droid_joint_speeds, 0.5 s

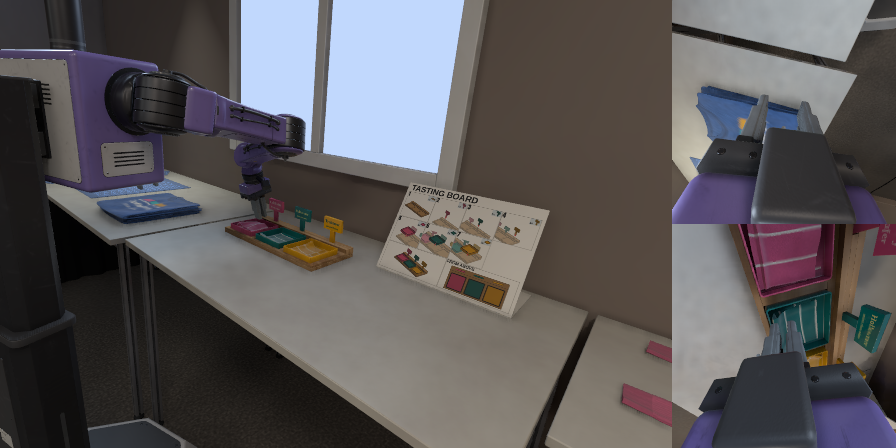R joints 80 23 79 82 -87 -85 14, 575 -82 110, 24 -6 -97, 94 -25 24, 11. L joints 46 77 123 120 45 94 88, 446 323 171, 14 -3 -99, -96 25 -14, 44. Torso joints 844. Base. Camera -434 -860 473, 86 41 -29, 45 -89 8

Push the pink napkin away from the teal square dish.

[-0.09, -0.39, -0.01, -0.60, -0.11, 0.17, -0.20, 0.92, 0.00, 0.00, 0.00, 0.00, 0.00, 0.00, 0.00, 0.54, -0.001, 0.000, 0.000, 0.000]
